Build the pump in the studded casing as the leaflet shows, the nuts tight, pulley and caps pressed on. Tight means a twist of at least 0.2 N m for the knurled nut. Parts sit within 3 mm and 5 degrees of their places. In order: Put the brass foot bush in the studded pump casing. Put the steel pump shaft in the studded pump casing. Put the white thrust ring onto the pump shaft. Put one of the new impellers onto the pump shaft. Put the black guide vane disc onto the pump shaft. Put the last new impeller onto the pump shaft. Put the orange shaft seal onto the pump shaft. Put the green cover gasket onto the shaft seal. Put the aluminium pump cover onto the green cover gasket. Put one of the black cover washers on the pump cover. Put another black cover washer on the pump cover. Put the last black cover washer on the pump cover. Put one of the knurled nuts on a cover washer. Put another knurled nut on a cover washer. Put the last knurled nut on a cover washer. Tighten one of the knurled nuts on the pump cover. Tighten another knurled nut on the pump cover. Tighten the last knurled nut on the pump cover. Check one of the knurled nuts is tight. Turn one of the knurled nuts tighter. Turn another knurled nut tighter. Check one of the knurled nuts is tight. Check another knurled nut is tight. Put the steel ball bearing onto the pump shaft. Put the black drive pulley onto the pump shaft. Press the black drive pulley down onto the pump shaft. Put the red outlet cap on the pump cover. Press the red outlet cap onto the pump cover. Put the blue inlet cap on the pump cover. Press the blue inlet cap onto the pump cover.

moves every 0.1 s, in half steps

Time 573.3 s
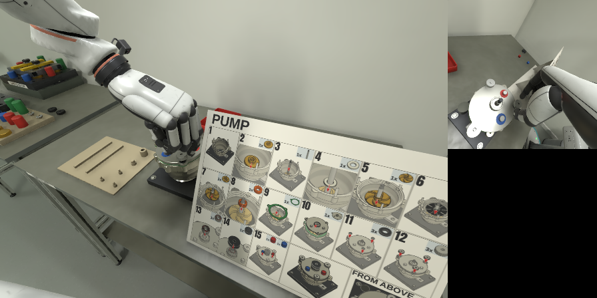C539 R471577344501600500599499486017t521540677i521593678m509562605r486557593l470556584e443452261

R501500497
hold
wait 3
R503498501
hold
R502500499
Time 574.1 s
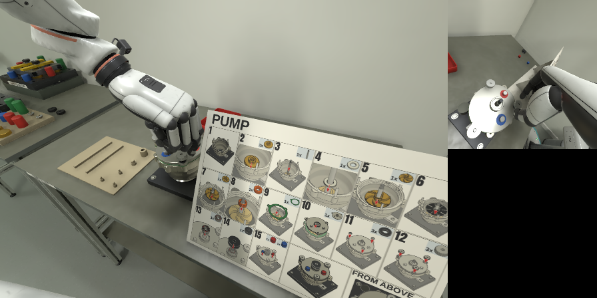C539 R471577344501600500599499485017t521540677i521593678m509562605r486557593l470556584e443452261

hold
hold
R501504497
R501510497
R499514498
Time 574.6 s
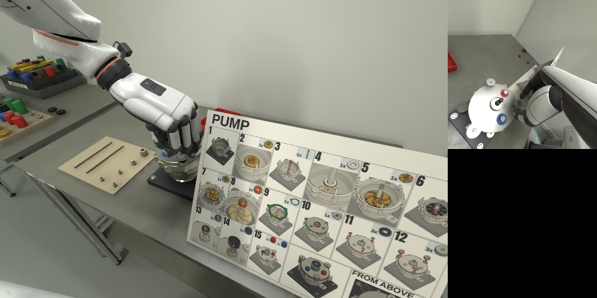C539 R471579344501600500599499485017t521540677i521593678m509562605r486557593l470556584e443453262

R499512498
R499510498
R500506500
R502504499
hold
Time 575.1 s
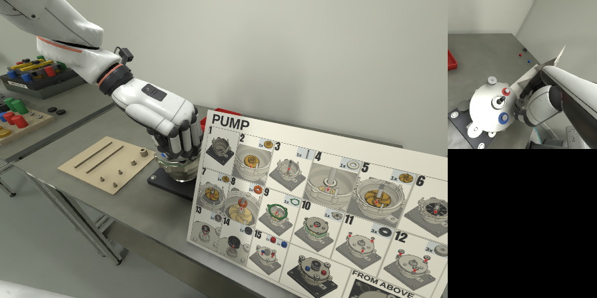C539 R471581344501600500599499486017t521540677i521593678m509562605r486557593l470556584e443453264

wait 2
Rt500505500i500495500
hold
Rt500505500
Rt500504500i500499500
Rt501500500i500499500
Rt501504499i501494499m500500499r500500499l500500499
Rt501508497i502489497m500500495r500500496l500500496
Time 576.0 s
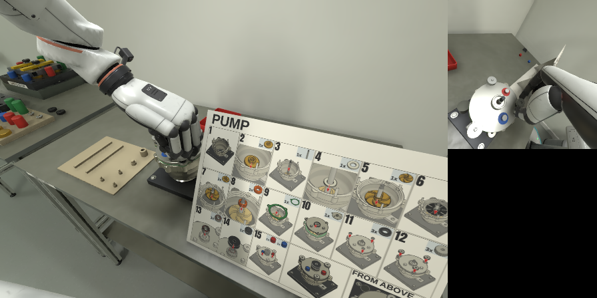C539 R471581344501600500599499485010t522545677i522590678m509562605r486557593l470556584e443453263

Rt501512496i502486496l501501496
R500500500m500500495r500500496l501501496
R500502500500504500500m500500496r500500496l501501496
R500502500501512502500m500500496r500501496
R500500500501520502500m500500496r500501496l500501497
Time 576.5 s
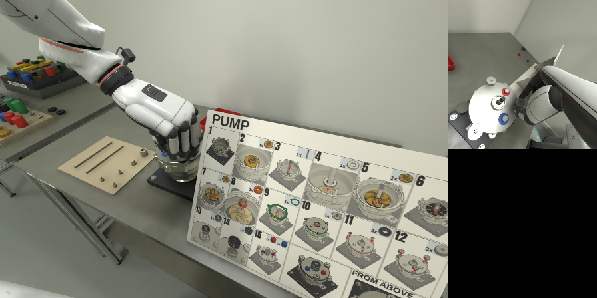C539 R471582344501600500598499481008t521546676i522588678m509562598r486557587l471557578e443453265

R499500498500532500500m500500496r500501496l500501497
R499500498500544500500m500500496r500501496l500501497
R499500498498550501500m500500496r500501496l500501497
R499500498498554501500m500500496
R499500498499552503500t502511498m500501496r499502498l499501498
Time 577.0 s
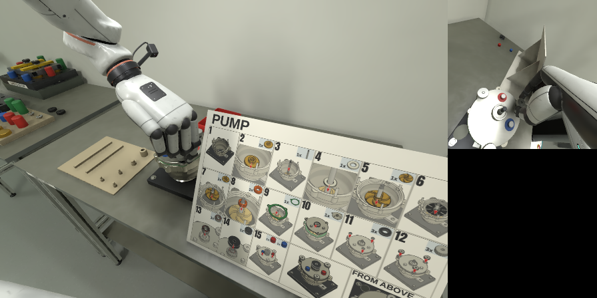C539 R471582344502600500582498443008t521546676i522588678m509563592r486559581l470559573e444457275

R499500498501552502500
R499500498500552500500
R499500498498552501500
R501500497499552503500
R501500497501552502500
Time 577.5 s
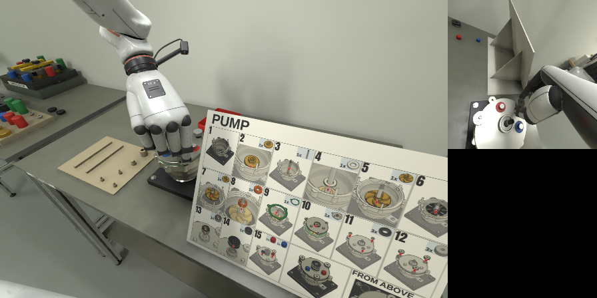C539 R471582344501600499545499411008t521546676i522588678m509564589r485560580l469559572e447462285

R501500497501552502500
R500500496501552502500r500501499
R500500496501552502500
R500500496498552501500
R499500498499552503500
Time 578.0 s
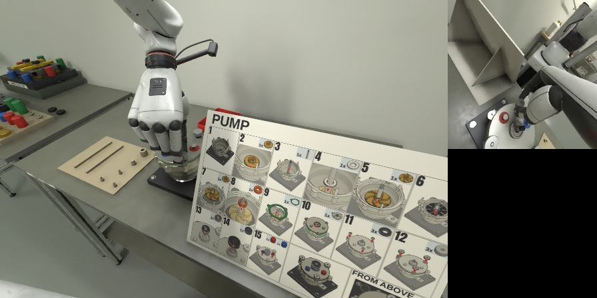C539 R471582344501600499495499400009t521545677i522587678m509563589r485561579l469559572e453465290

R499500498501552502500
R498500496501552502500
R498500496501552502500
R499500498501552502500
R499500498501552502500
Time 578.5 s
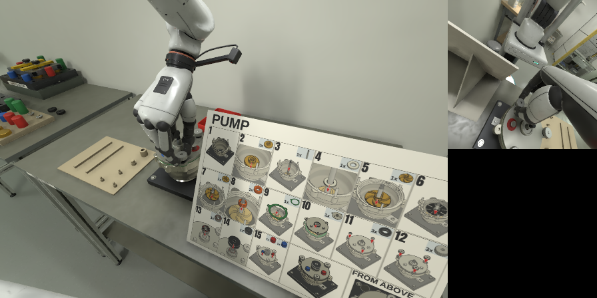C539 R471582345500600498447499415009t522545677i522587678m509563589r485561579l469559572e459466290

R499500498503546501500
R501500497503534501500
R499500498501520502500
R499500498501508502500
hold
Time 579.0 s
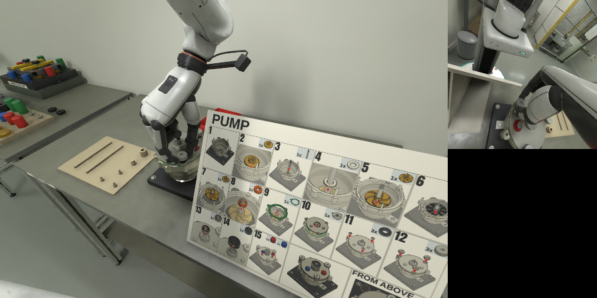C539 R471582345499600499425499433009t521546677i522587678m509563589r485561579l469559572e462465288

hold
Rt501506499i501494499
R499500498500500500500t500501500i500499500
Rt500499500i500501500
Rt500499500i500502500
Rt500498500i500502500
Rt500498500i500503500
Rt500496500
